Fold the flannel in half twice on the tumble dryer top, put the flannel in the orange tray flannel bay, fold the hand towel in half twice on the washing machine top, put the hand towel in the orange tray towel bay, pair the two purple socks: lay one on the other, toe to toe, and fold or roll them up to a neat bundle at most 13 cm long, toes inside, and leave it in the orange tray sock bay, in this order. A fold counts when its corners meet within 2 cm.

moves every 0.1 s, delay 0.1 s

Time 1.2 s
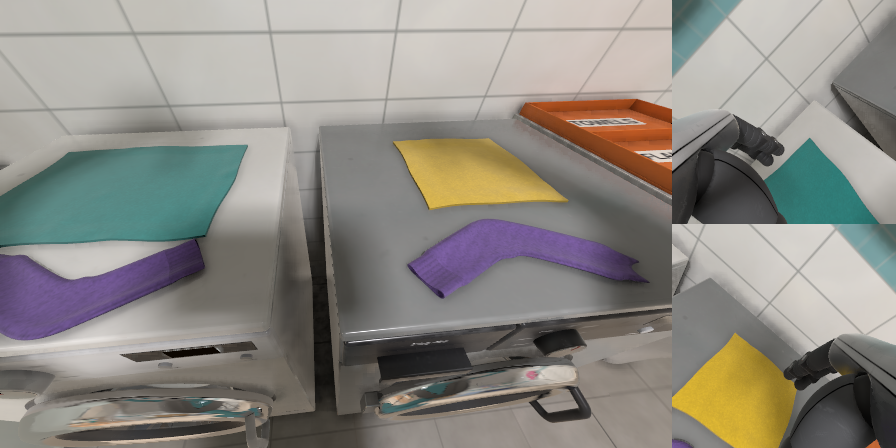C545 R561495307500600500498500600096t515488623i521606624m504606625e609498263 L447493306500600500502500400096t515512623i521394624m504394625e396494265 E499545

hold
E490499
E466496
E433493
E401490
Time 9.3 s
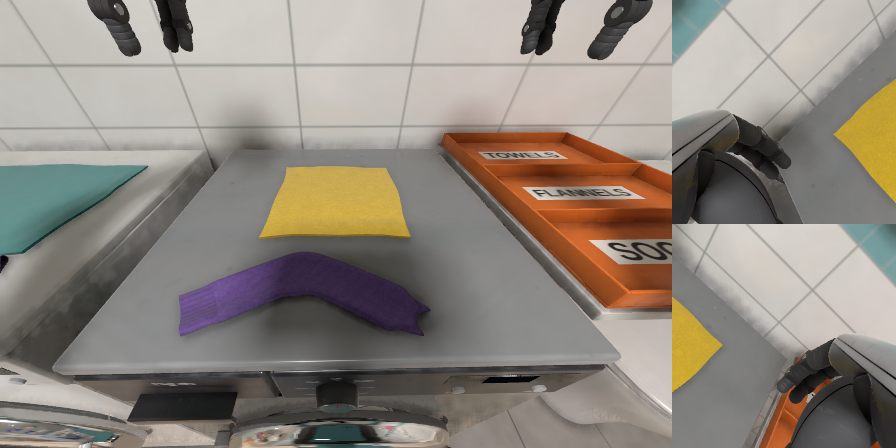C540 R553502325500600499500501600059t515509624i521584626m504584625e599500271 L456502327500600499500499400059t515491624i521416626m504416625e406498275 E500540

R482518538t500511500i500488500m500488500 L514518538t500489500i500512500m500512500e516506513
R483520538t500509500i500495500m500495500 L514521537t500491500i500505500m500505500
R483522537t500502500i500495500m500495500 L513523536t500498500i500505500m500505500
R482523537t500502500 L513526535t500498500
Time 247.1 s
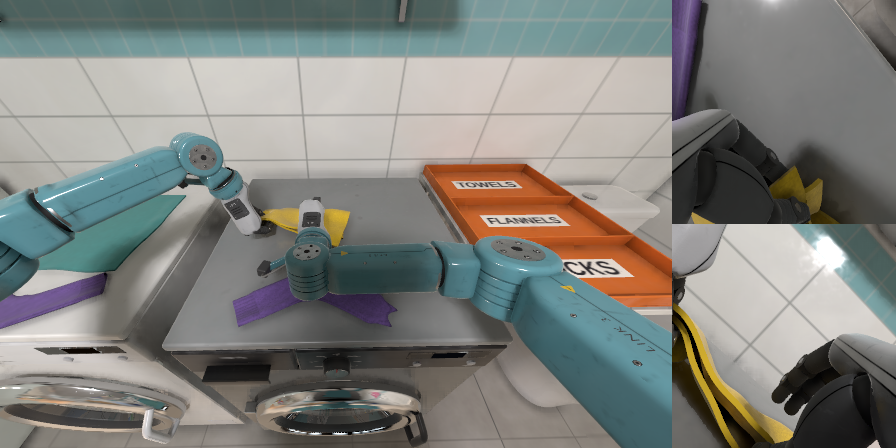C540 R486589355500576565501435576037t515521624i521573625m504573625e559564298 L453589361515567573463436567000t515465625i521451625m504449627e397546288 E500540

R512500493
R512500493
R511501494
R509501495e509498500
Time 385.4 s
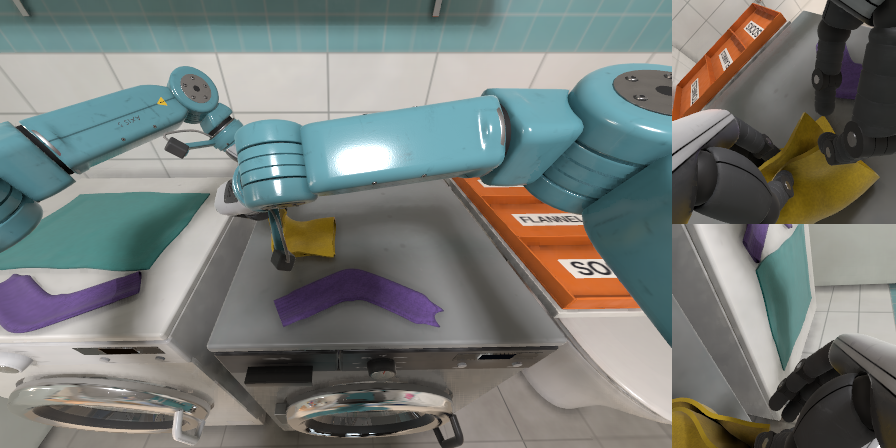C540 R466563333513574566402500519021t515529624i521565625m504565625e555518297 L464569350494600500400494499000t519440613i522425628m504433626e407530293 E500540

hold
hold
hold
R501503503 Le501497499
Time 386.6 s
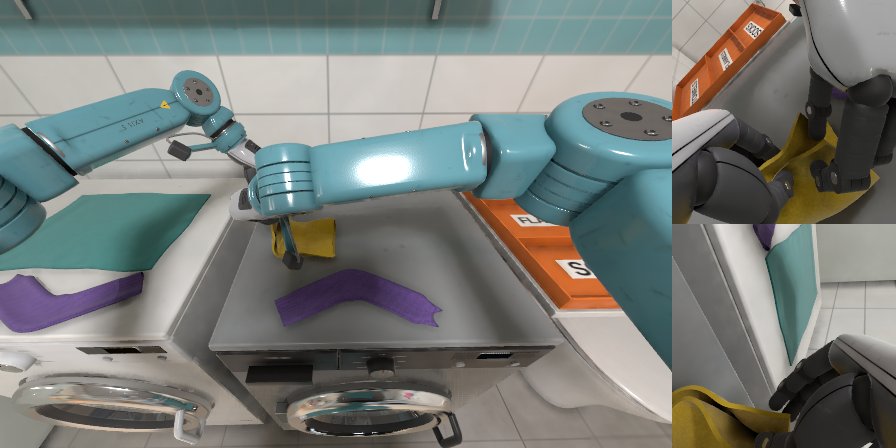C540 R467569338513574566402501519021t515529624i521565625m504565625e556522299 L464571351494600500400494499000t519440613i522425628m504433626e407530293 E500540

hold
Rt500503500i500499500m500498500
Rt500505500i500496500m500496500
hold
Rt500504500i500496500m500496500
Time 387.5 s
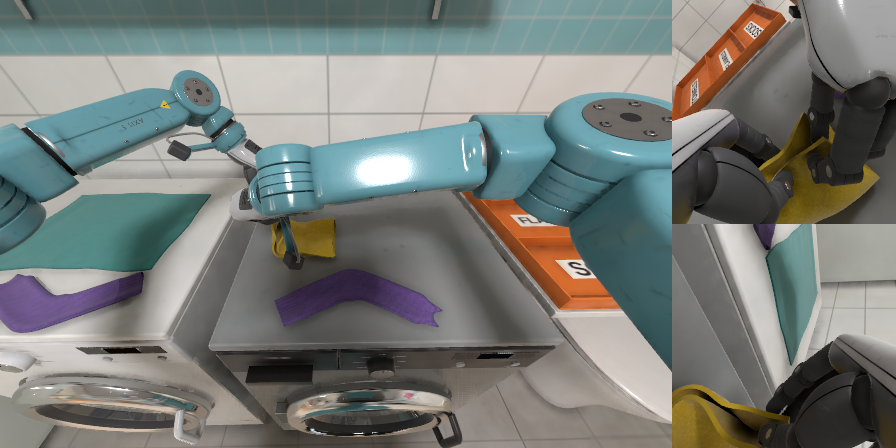C540 R467569338513574566402500519005t516537624i521558625m504557625e556522299 L464570351494600500400494499000t519440613i522425628m504433626e407530293 E500540

Rt500504500i500496500m500496500
Rt500505500i500495500m500495500
Rt500506500i500494500m500495500
Ri500493499m500494499
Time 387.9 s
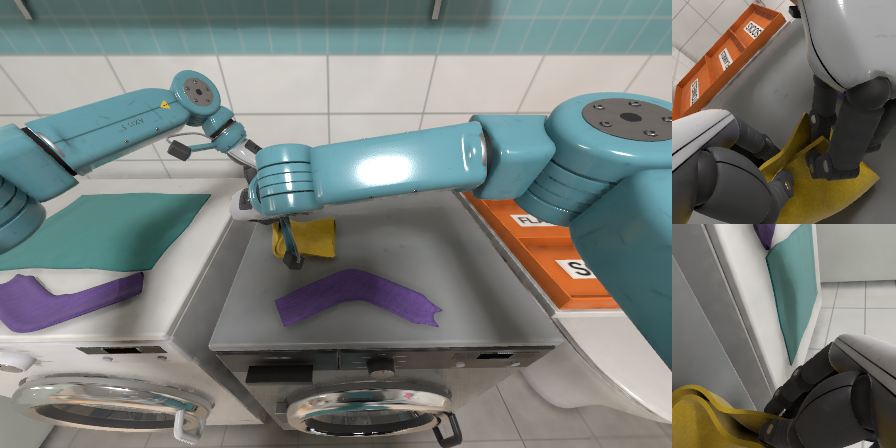C540 R467569338513574566402500519002t516538626i521556627m504554626e556522299 L464570351494600500400494499000t519440613i522424628m504433626e407530293 E500540

Rt500503499i500492498m500493499
Rt500506498i500494498m500497499
Rt501519493i499487495m501494496
Rt502532487i498481492m501491494
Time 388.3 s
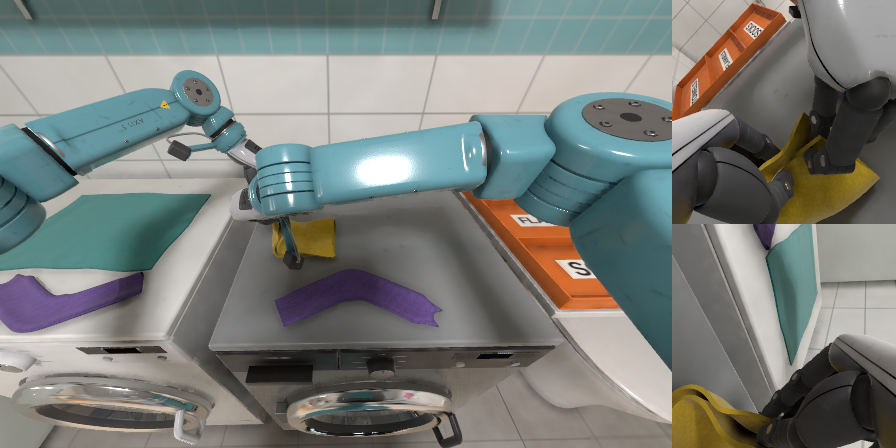C540 R467569338513574566402500519001t516537626i522552626m504553627e556522299 L464570351494600500400494499000t519440613i522424628m504433626e407530293 E500540

Rt504540480i497475487m501487492
Ri497476488
Ri499476488
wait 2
R501500500501500501500 L503500500500500501500
R504500500 L506500501500500503500
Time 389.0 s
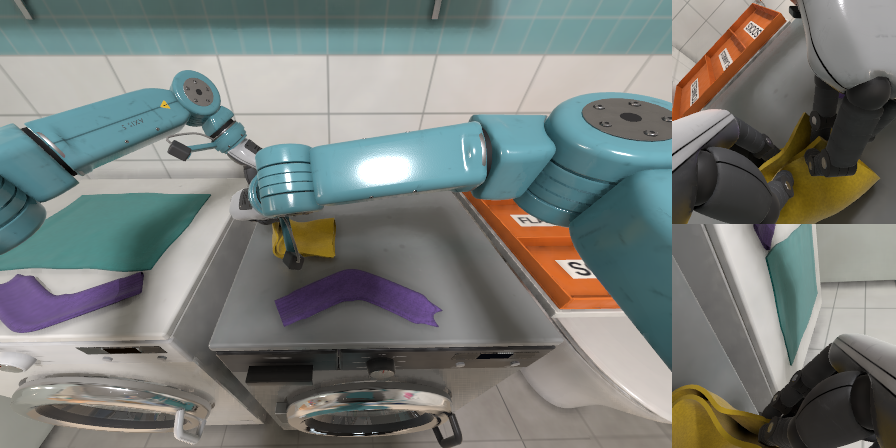C540 R467569338513574566402500519000t515537626i521552626m504553626e556522299 L464571351494600500400494499000t519440613i522424628m504433626e407530294 E500540

R508501499501500502500 L510500501500501506500
R511501498502499503500 L514500501500501508500
R513501499502499504500 L517501500500501509500
R514502499502499504500 L518501500500501510500
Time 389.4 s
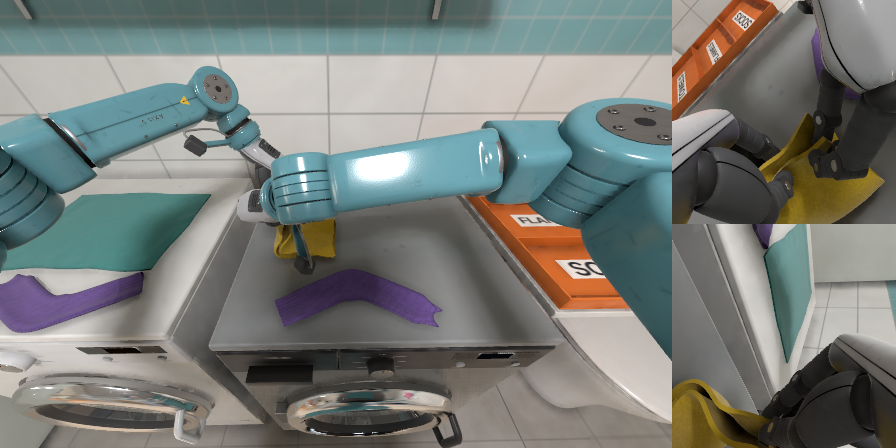C540 R471569338509573568402495519000t515537626i521552626m504553626e562524299 L469571351483599500401483500000t519440613i522424628m504433626e414528296 E500540

R514503498503499504500e519504499 L519503499500501511500
R514504498503499504500 L519504499500501512500
R514505498502499504500 L519506499500502511500t501494496
R513507499502499504500 L518509500501502511500
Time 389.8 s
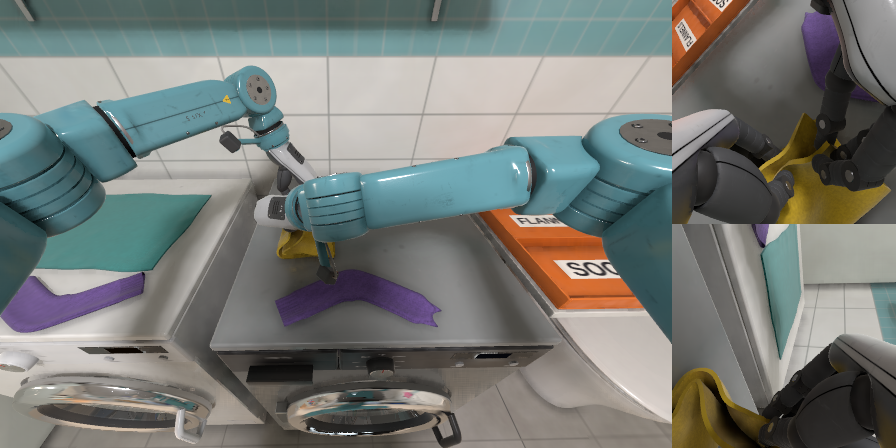C540 R477572338504571571402489517000t515537626i521552626m504552626e570527299 L476573351468595501405468502000t520440613i522425628m504433626e427525299 E500540

R512507500503499504500 L516511501501502511500
R512507498503500504500 L515511500501502510500
R512508497503500504500 L516512500500502509500
R511508498503499504500 L515513501500502509500
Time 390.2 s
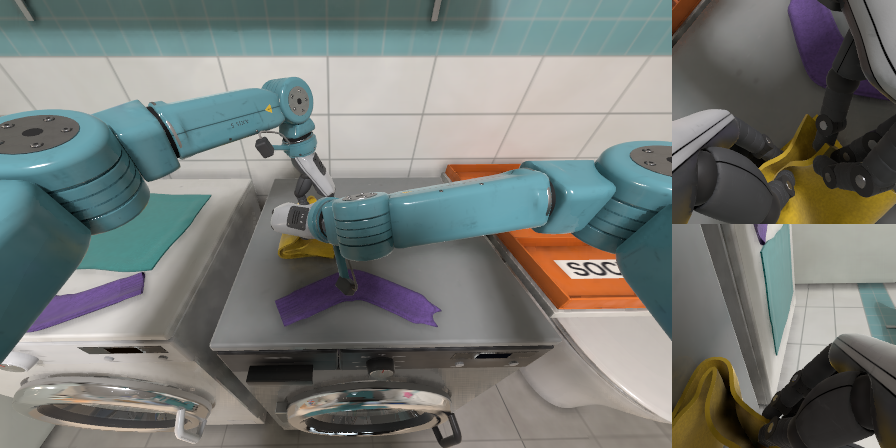C540 R482575338500568574403482516000t515537626i521551626m504551625e578534298 L482577351454589502411454505000t520441613i522425628m504433626e439526300 E500540

R510509498503499504500 L515514501501502509500
R509510498503499504500m501489494 L514514500501502509500
R508508498502498503500 L512513500501501508500
R507506498501498503500 L510512500501501506500e521513499
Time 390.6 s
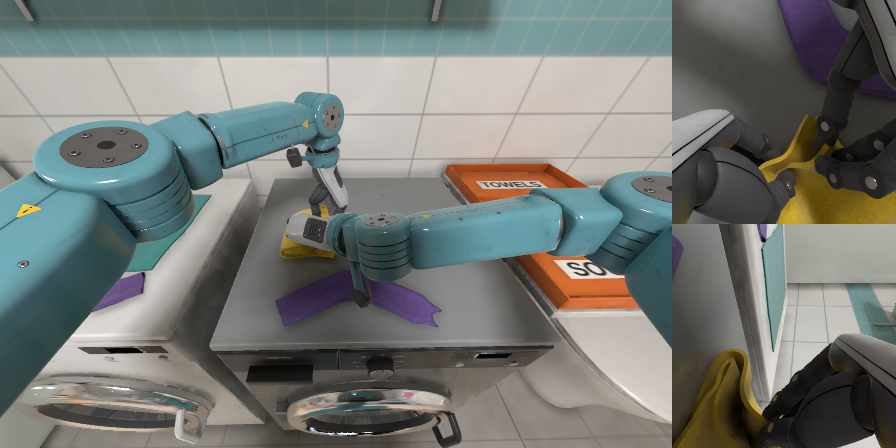C540 R487580338495565576404477514000t515537626i521551626m505550625e584540297 L487582351443582504418443507000t521441613i522425628m504434626e451529299 E500540

R505504498 L507510500501501505500
R502503498501498502500 L505508500
L502505500501500502500
L501503501
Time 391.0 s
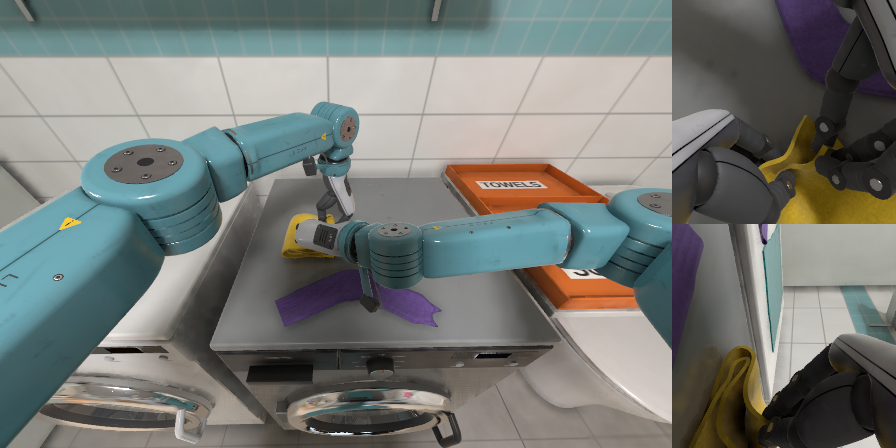C540 R489582338492565576404474513000t515536626i521551626m505550625e587544295 L489585351439579506421439507000t521441613i522425628m504434626e455532299 E500540

hold
hold
hold
R497496498500500499500 L499500500500499499500
R495495498 L496498500500499498500
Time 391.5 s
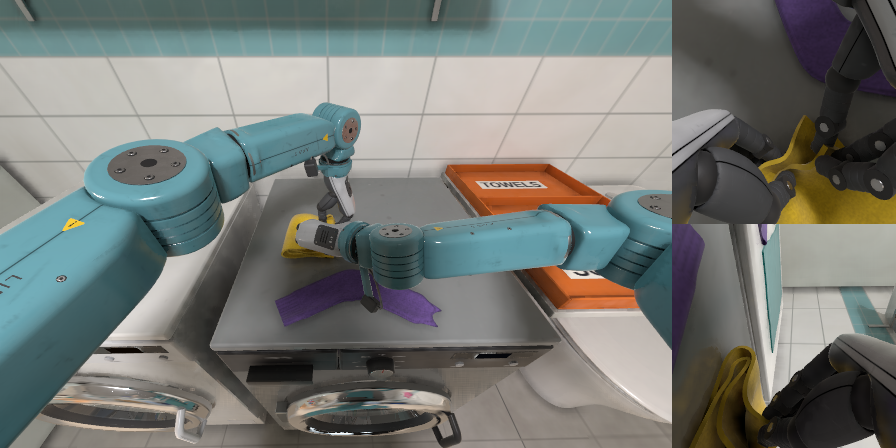C540 R489582338492565576404474513000t515536626i521551626m505550625e587543296 L489585351439579506421439507000t521441613i522425628m504434626e455532299 E500540

R493492498500500499500 L493495500500499496500
R492491499500500498500 L490492499499499494500
R490489499499500497500e488483505 L487489499499498493500
R488489500499500497500 L485488499499497492500
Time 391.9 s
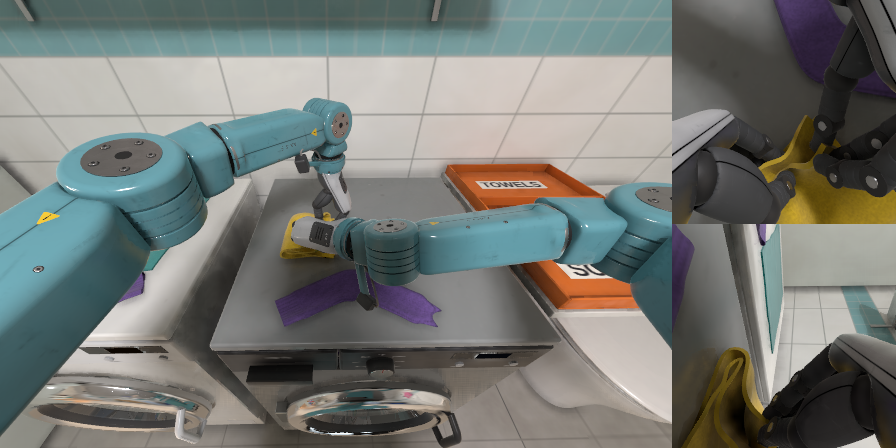C540 R487579338494566575404476513000t515537626i521551626m505550625e584539297 L486582351444583505418444507000t521441613i522425628m504434626e446530300 E500540

R487490501499500496500 L484489499499497491500
R487490501498501496500 L483489500500498490500
R486490501498501495500 L482490500500498488500
R484491502498501495500 L481491501499498487500
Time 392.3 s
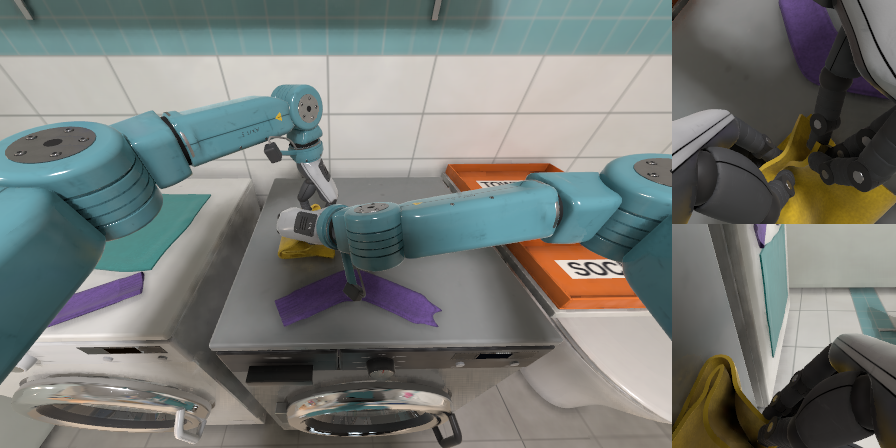C540 R481575337498568574403481514000t515537626i521551626m505550625e576532299 L480577350456590503411456504000t520440613i522424628m504435626e432528300 E500540

R483493502497501494500 L480493501499498487500
R483495501497501494500 L481494502499498487500
R483496500498501495500e476486500 L481497501499498488500t501494496
R484498500498501496500 L482499501500499489500
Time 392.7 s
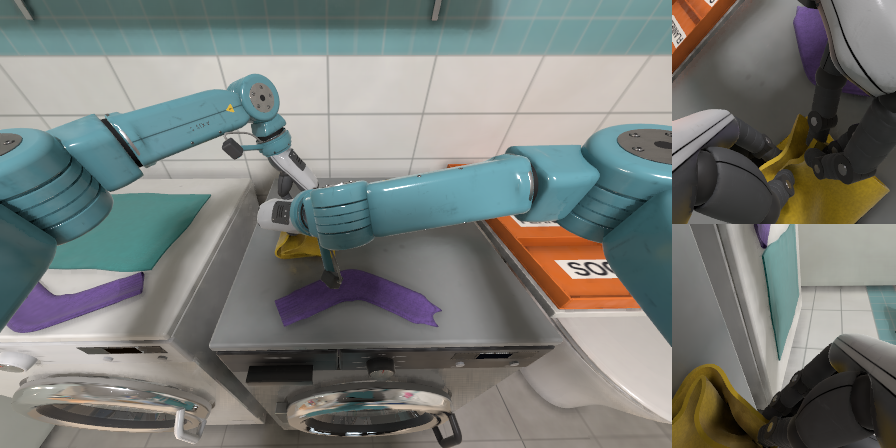C540 R474572338505570571402490516000t515537626i521551626m505550625e566526299 L472574351474596500404474502000t520440612i522424628m504434626e419530298 E500540

R486499501498501496500 L483499501500499490500
R490500501 L487500501499499493500
R500501501501500500500 L499502501500500501500t501494496i500505500
R510502499502499503500 L512504500500502509500
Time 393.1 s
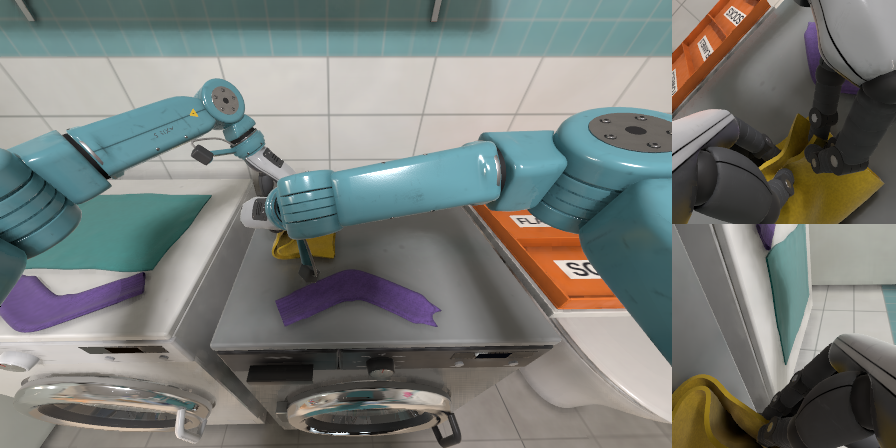C540 R469572338509571570402495517000t515537626i521551626m505550625e561525299 L467575351485599500401485501000t520439612i522424628m504434626e413533296 E500540

R515504499502499505500 L520505499500502512500i500505500
R515504499502500505500 L520506499500502512500i500504500
R515505499502500504500 L518507499501502512500
R515506499503499504500 L518507499501501512500
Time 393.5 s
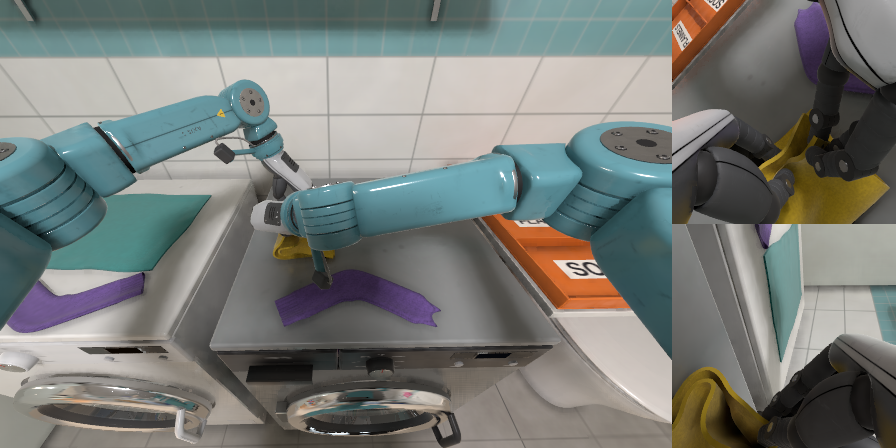C540 R475574338504569572402488516000t515537626i521551626m505550625e569530299 L473577351469595501405469504000t521439612i522423629m504434626e425530299 E500540

R515508499503499505500 L519508499501502512500
R514509499502499505500e519512498 L518510499501502512500
R514510498502499504500 L517512499501502512500
R513509498503499504500 L515513499501502513500
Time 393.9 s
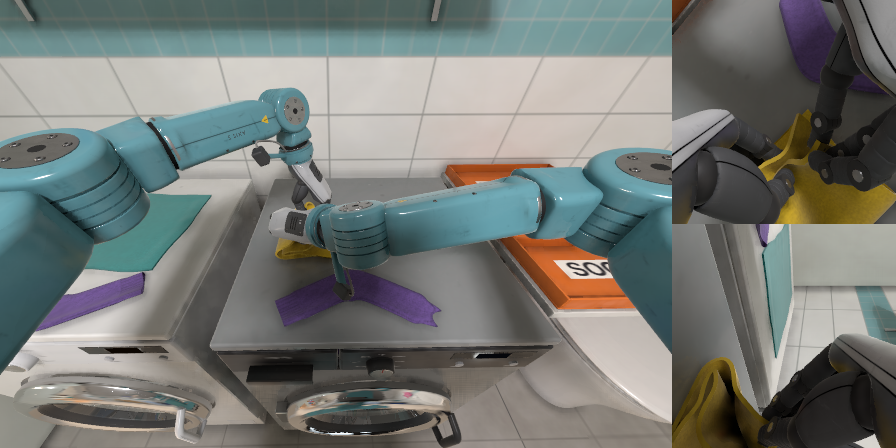C540 R481577338498567574403481515000t515537626i521551626m505550625e578535298 L480580351453588503412453505000t521440613i522423629m504434626e438530300 E500540

R511508498502499504500 L514512499501502511500
R509507499501499503500 L512511499501501508500
R506505499501499502500 L508510500501501505500e518510499
R504503499501499502500 L506508501501501504500
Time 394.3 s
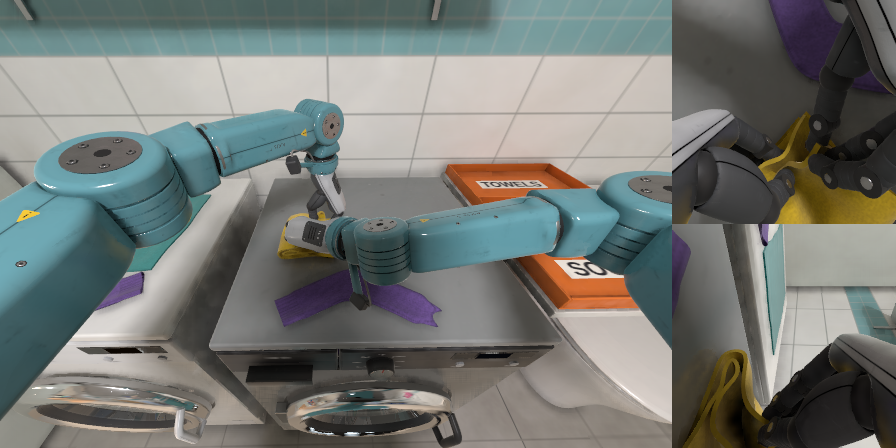C540 R486581337494565576404476513000t515537626i521551626m505550625e584541297 L485584350441580505420441507000t521440613i522423629m504434626e448532300 E500540

hold
R499499499500499500500 L502504500500500501500
R498498499
L500502500t500493495
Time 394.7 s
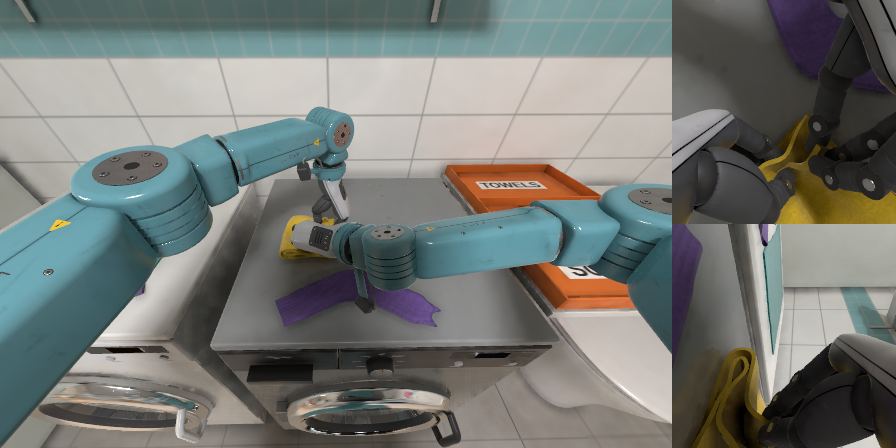C540 R487583338493565576404474513000t515536626i521551626m505550625e585542296 L486587350439579505422439508000t521440613i522423629m504434626e451534300 E500540

hold
hold
L501501501500498500500t495520509i499516496m500504499
L503501502500497500500t493544513i498512496m500498499
L505501502501497500500t493554510i498506495m500492499
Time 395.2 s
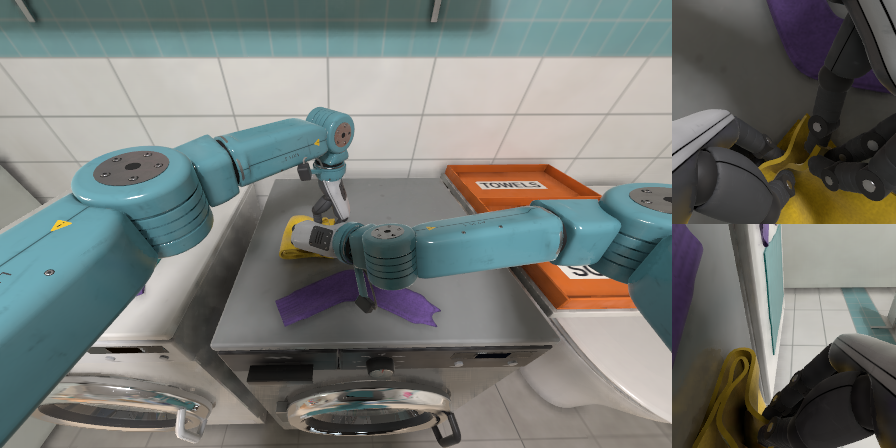C540 R487582338492565576404474512000t515537626i521551626m505550625e585542296 L487587351439579505421439507000t519448617i522430627m504436626e452534300 E500540

L505500501501498500500t496544503i499497497m500490499
L507499501500498499500t500510500i500493500m500494500
L508499501500499498500t501491500i501495502
L509499500500500498500t502485500i501496502m500500501
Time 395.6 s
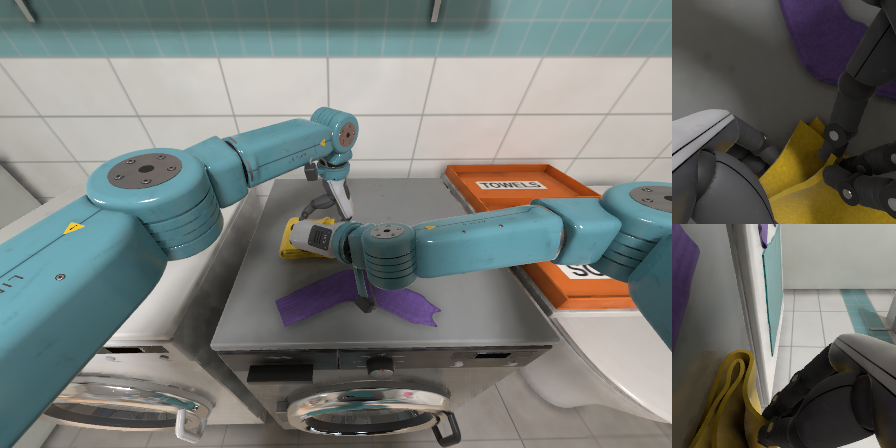C540 R486582338492565576404475512000t515537626i521551626m505550625e585542297 L489587351439579503421439504048t514492625i521430624m504427625e456534299 E500540

L508499500500500498500
L508499501500500498500m500501500
L508499501500500498500
L508498501500500497500t500499500
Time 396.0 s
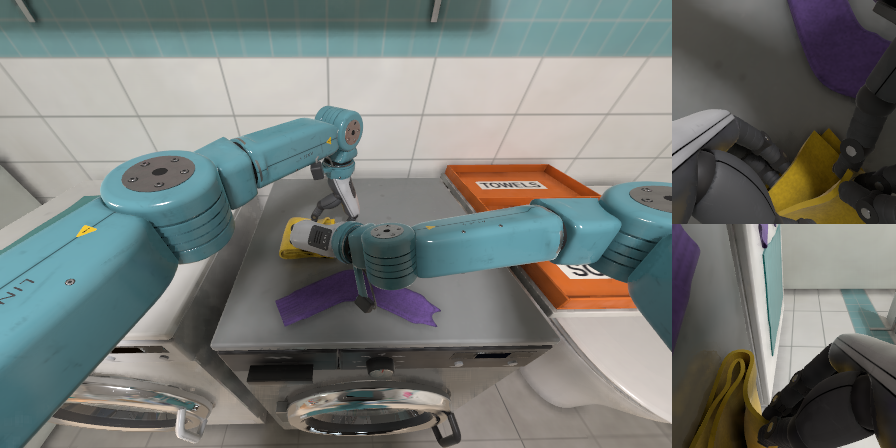C540 R487582338492565576404475512000t515537626i521551626m505550625e585542297 L493586351442581503419441504037t515479624i521427625m504427625e460534298 E500540

L508498501500500497500
L508498501500500497500
L507497501500500497500
L506496501500500496500
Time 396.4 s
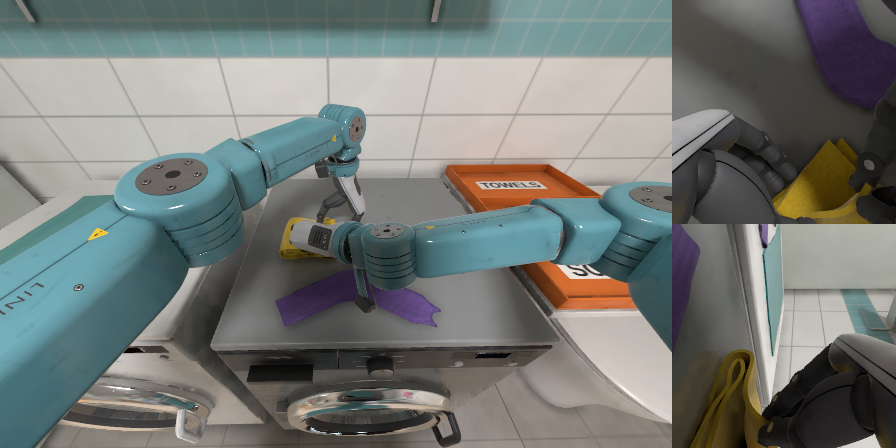C540 R486582338492565576404475512000t515537626i521551626m505550625e585542297 L496585352445584503416445504037t515479624i521427625m504427625e462534297 E500540

L505494502500500495500
L504493502500500495500
L504493502500500496500
L504493502500500496500
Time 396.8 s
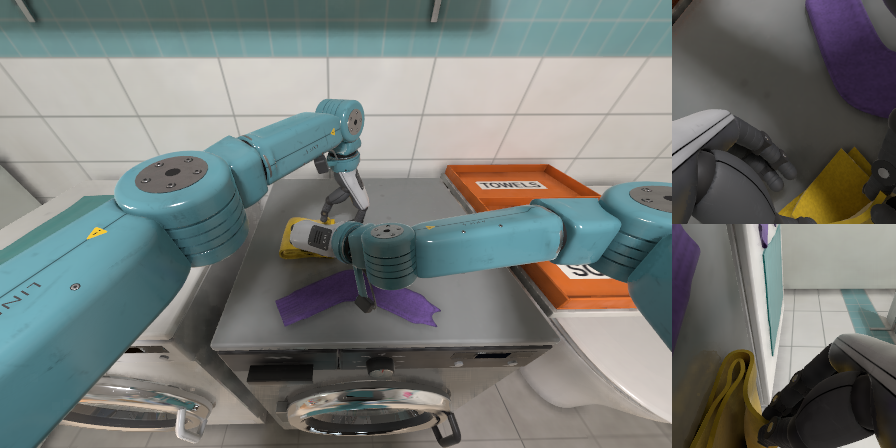C540 R486582338492565576404475512000t515537626i521551626m505550625e585542297 L499583352451587503413451504036t515479624i521427625m504427625e463533297 E500540

L504492502500500496500e502498500
L502492502500500496500
L502492502499501497500
L501492502500500497500
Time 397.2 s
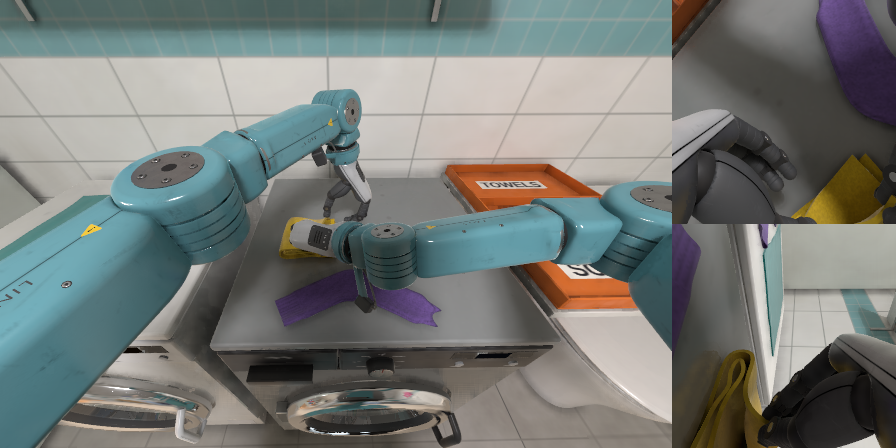C540 R487582337492565576404475512000t515537626i521551626m505550625e585541296 L500580353456590502410456504036t515479624i521427625m504427625e465532296 E500540

L502494500500500498500
L500496501500500498500
L502497501
hold
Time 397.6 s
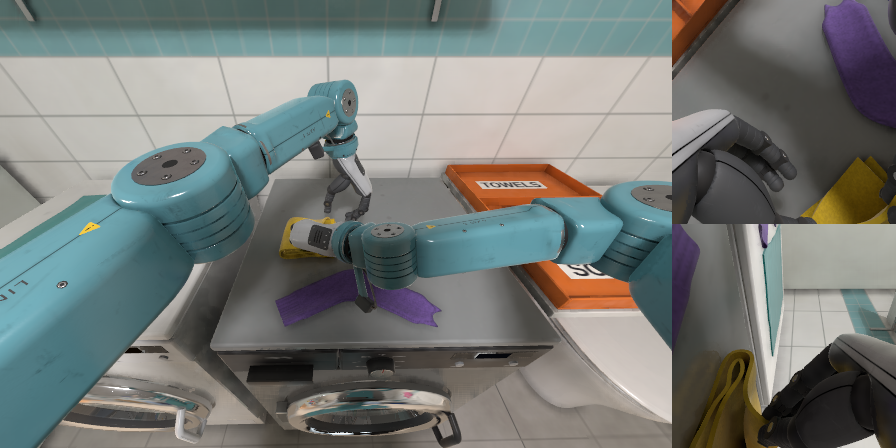C540 R487582337492565576404475512000t515537626i521551626m505550625e585542296 L501577353459591502409459505036t515479624i521427625m504427625e466531296 E500540

hold
hold
R502500500500500501500
R504500500499500503500
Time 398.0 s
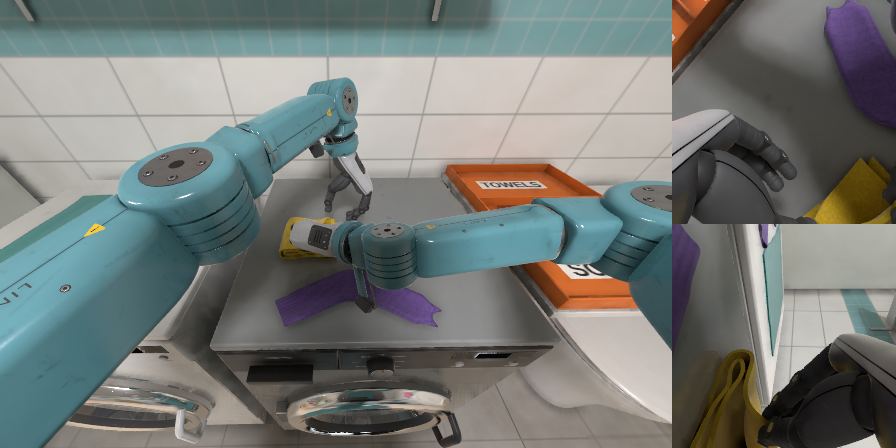C540 R487582337492565576404474512000t515537626i521551626m505550625e585542296 L501577354459591502409459505036t515479624i521427625m504427625e467531295 E500540

R506502500498499504500
R508503501498499505500
R509503501498499506500
R509503500498499506500 Le494500503
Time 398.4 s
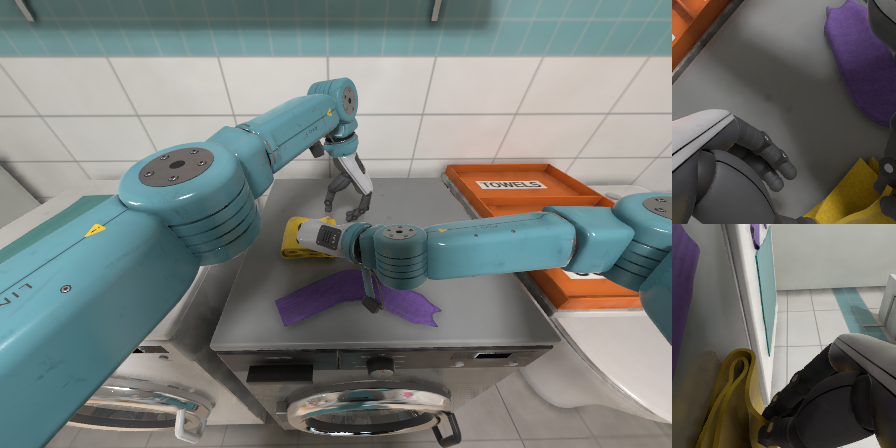C540 R490583338486566574406468512000t515537626i521551626m505550625e591545294 L501577354459591502409459505036t515479624i521427625m504427625e467531295 E500540

R509503500498499506500
R509504500498499506500 L499500500
R509504500499499507500
R508505499499499507500
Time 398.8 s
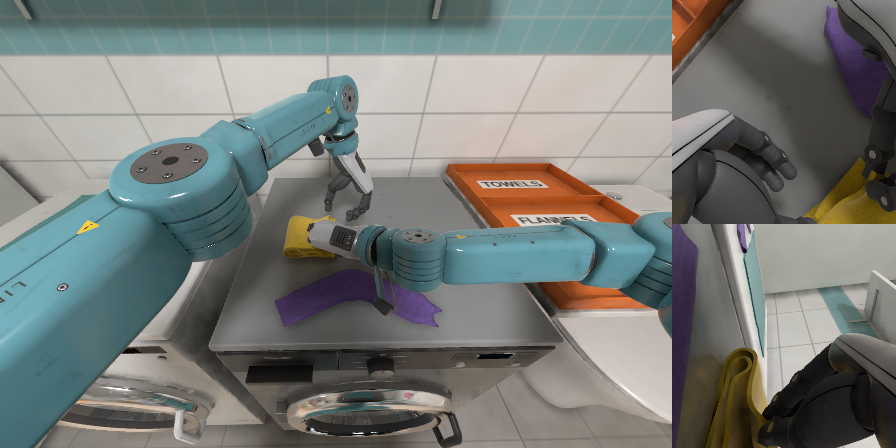C540 R493583337479566572409459511000t515537626i521551626m505550625e597550290 L501576353459591503409459505036t515479624i521427625m504427625e464530296 E500540

R506505500499499505500
R504504500499499503500
hold
R501501500
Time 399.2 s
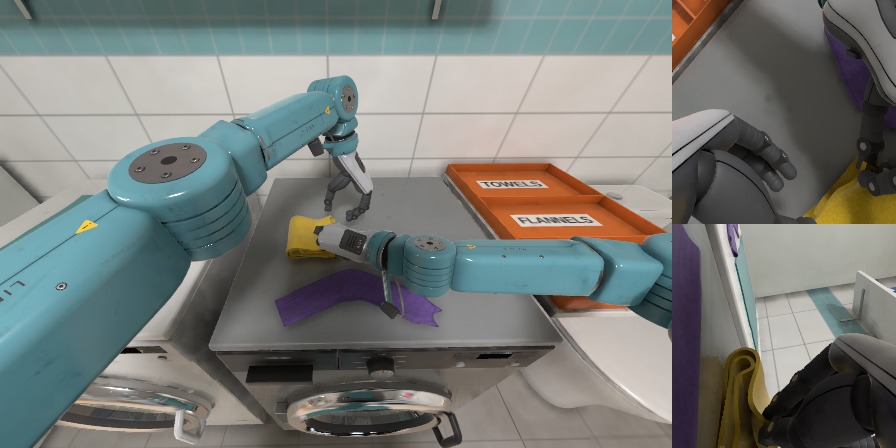C540 R495585337475566571412455511000t515537626i521551626m505550625e600554288 L501576353459591502409459505036t515479624i521427625m504427625e464530296 E500540

hold
hold
Rt504536483i498480490m500492495 L499498500500500498500
R501500500t502518492i499494496m499502498 L497496501499500497500
R502499500t500497498i500511500m499513500 L493493502499500496500
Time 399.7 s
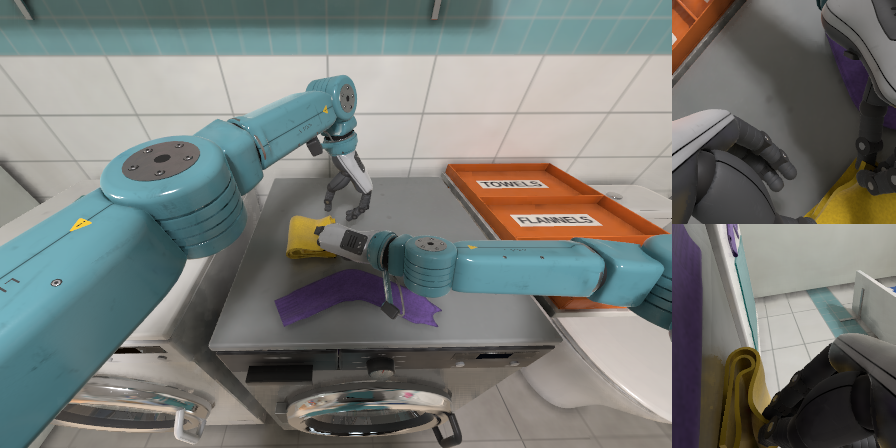C540 R495585337475566571412455511000t515537626i521551626m506551625e600554288 L500575353461592502408461505036t515479624i521427625m504427625e462530296 E500540

R504499500499500501500t500489499i500516501m499513500 L492492502500500496500
R505499500t500487499i501517500m499515501 L489491503500500495500
R506499500500500500500i500511500m499509501 L487491504499500493500
R507499499t500496500i500503499m500504501 L486491503499500492500
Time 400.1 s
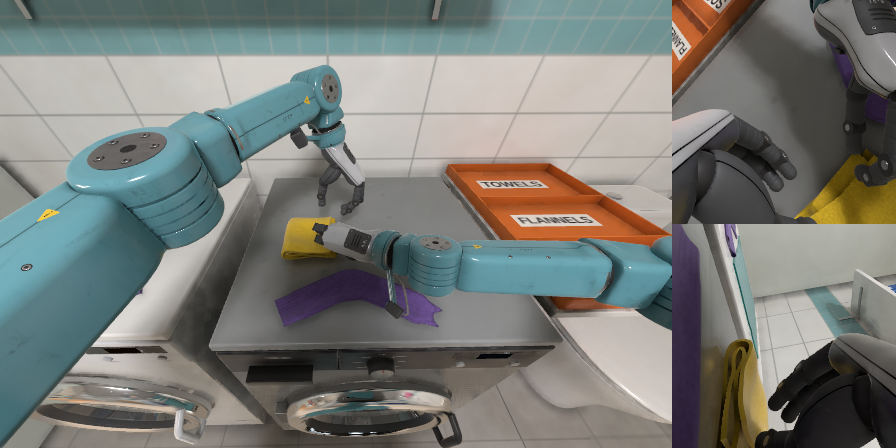C540 R497585337474566570412454511026t515526624i521568625m504568625e602553287 L497572355468595501405468505036t515479624i521427625m504427625e454528299 E500540

R506499499 L485492502500500493500
R506499499t500501500i500498500m500499500e505495496 L484494502500500494500
R507499499t500501500 L484494502499500494500e480503502
R507499498499500500500 L484495502499500494500
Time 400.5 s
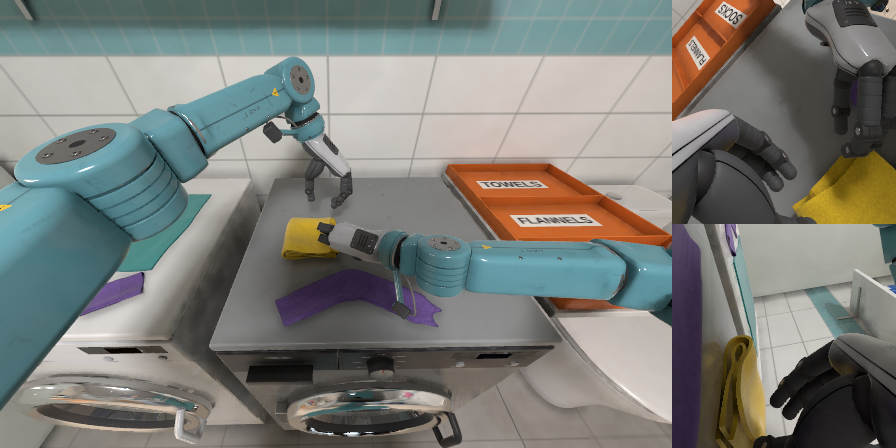C540 R500585337474566571412454511026t515526624i521567625m504568625e604552285 L490569356478597501403478505036t515479624i521427625m504427625e443529300 E500540

R506499499498500499500 L483496502500500493500
R506498499498499498500 L483496501500500493500
R506497499498499498500 L483496500499500494500
R507497499498499499500 L484496501499500494500
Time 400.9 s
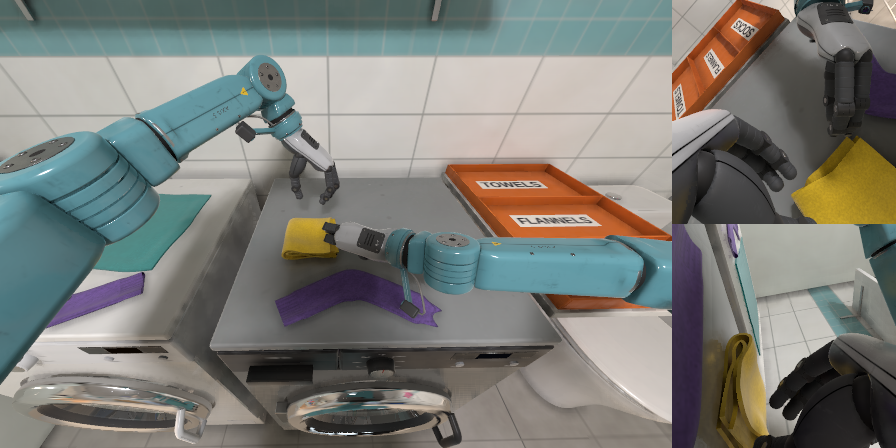C540 R503584336475569568411456511026t515526624i521567625m504568625e606549284 L484568356487599501401487505036t515479624i521427625m504427625e433531300 E500540

R507496499498499499500 L484496501500500494500
R506496499498499499500 L483498501500500494500
R505496499498499499500 L482498501499500494500
R506495500497499498500 L483499501499500494500
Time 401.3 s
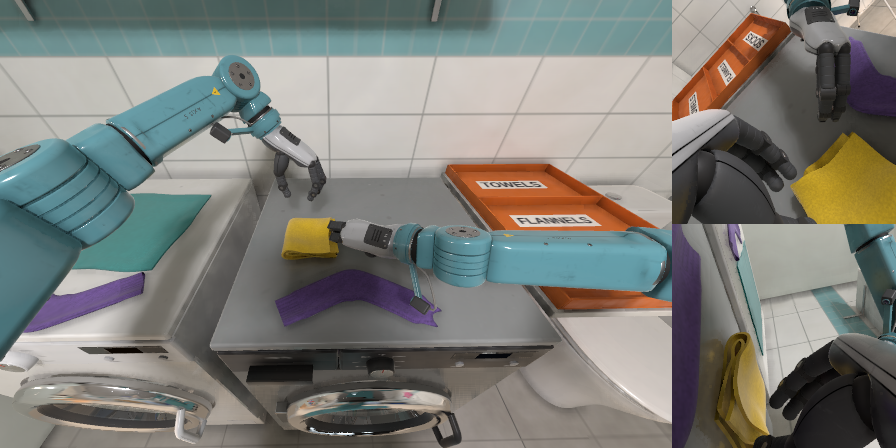C540 R505582335475571566410458511026t515526624i521567625m504568625e608545283 L477566357496600500400496506036t515479624i521427625m504427625e425533300 E500540

R506495500496499498500 L483499501500500494500
R505494501495498498500 L483500500500500493500
R505493501494498498500 L483501500499500493500
R505492502494498497500 L483501500499500494500
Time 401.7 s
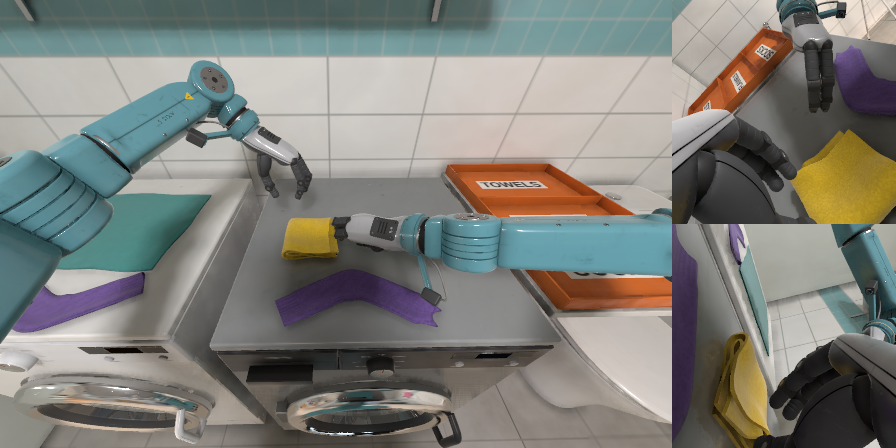C540 R508580335476576561409461512026t515526624i521567625m504568625e609536282 L470566357506600500400506505036t515479624i521427625m504427625e418535298 E500540

R505492501494497497500 L482500500499500494500
R504492501494497497500 L483501500500500494500
R504491502493498498500 L484501500500500494500
R503491502494498498500 L485501500500500494500
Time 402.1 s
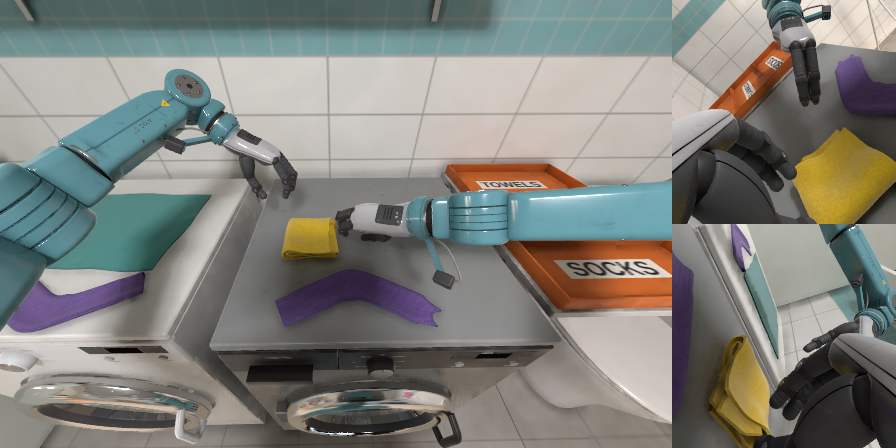C540 R510577336476582552407466512026t515526624i521567625m504568625e606523281 L463566357515599499401515506036t515479624i521427625m504427625e412538296 E500540

R503491502495498498500 L487501500499500495500
R502493502496499498500 L490500500499500496500
R502495502497500499500 L493500500
L497500500500500499500
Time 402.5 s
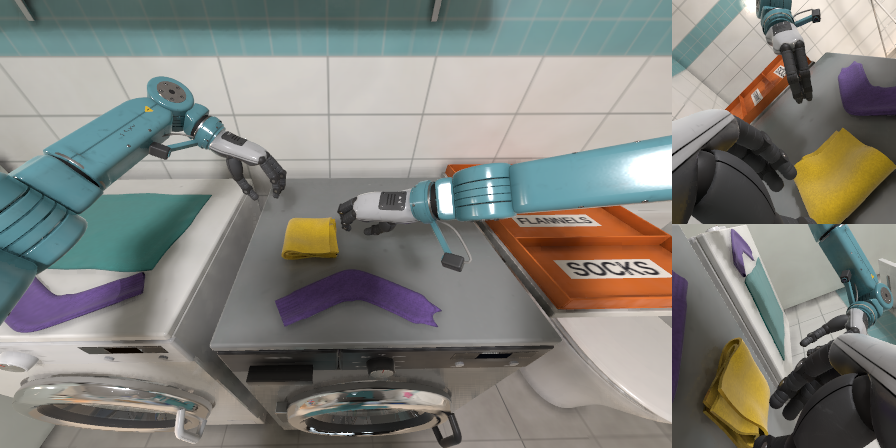C540 R511574336477585547406468512026t515526624i521567625m504568625e601510280 L459567357520598498402521505036t515479624i521427625m504427625e410539296 E500540

hold
hold
R497501501500499500500
R495502502499499501500
R492503503498499502500
